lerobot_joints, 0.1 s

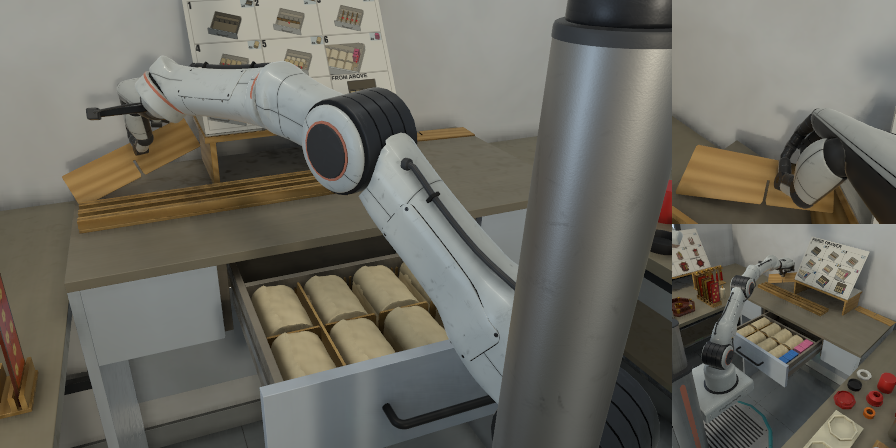R joints -24 45 51 -45 24 41, 931 350 229, 49 13 -86, 86 9 50, 0, tips 25 62 152, 26 79 158, 9 63 90, -14 61 80, -31 59 73. Torso joints 310. Base. Camera -231 335 583, 85 -30 -44, -34 -94 -1
{"j1.pos": -24.0, "j2.pos": 45.4, "j3.pos": 51.3, "j4.pos": -45.0, "j5.pos": 24.1, "j6.pos": 40.6, "grip.pos": 0, "thumb_x.pos": 25.3, "thumb_y.pos": 61.9, "thumb_z.pos": 152.5, "index_x.pos": 25.8, "index_y.pos": 78.7, "index_z.pos": 157.8, "middle_x.pos": 9.5, "middle_y.pos": 63.4, "middle_z.pos": 89.7, "ring_x.pos": -14.4, "ring_y.pos": 60.8, "ring_z.pos": 80.2, "little_x.pos": -31.2, "little_y.pos": 59.2, "little_z.pos": 72.8, "t1.pos": 310.2, "forward.pos": 0.0, "left.pos": 0.0, "turn_left.pos": 0.0}

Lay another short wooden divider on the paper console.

{"j1.pos": -23.9, "j2.pos": 44.7, "j3.pos": 53.3, "j4.pos": -46.5, "j5.pos": 23.0, "j6.pos": 42.7, "grip.pos": 0, "thumb_x.pos": 24.9, "thumb_y.pos": 62.7, "thumb_z.pos": 152.5, "index_x.pos": 26.8, "index_y.pos": 74.9, "index_z.pos": 154.7, "middle_x.pos": 9.5, "middle_y.pos": 62.5, "middle_z.pos": 95.4, "ring_x.pos": -14.3, "ring_y.pos": 58.8, "ring_z.pos": 84.4, "little_x.pos": -30.1, "little_y.pos": 57.1, "little_z.pos": 77.0, "t1.pos": 310.2, "forward.pos": -0.2, "left.pos": 0.0, "turn_left.pos": 0.0}
